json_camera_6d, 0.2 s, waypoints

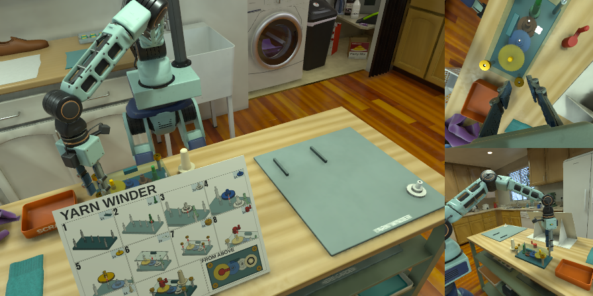R -359 121 932, 6 79 61, 93 18 -32, 42. Base. Camera 740, -6 -79 -61
{"arm": {"position": [-0.359, 0.121, 0.932], "rotation": [0.359, -0.591, 0.723, 0.932, 0.179, -0.316], "gripper": 0.042}, "base": [0.000, 0.000, 0.000]}

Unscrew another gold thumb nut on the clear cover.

{"arm": {"position": [-0.359, 0.127, 0.936], "rotation": [0.359, -0.590, 0.723, 0.932, 0.178, -0.317], "gripper": 0.042}, "base": [0.000, 0.000, 0.000]}
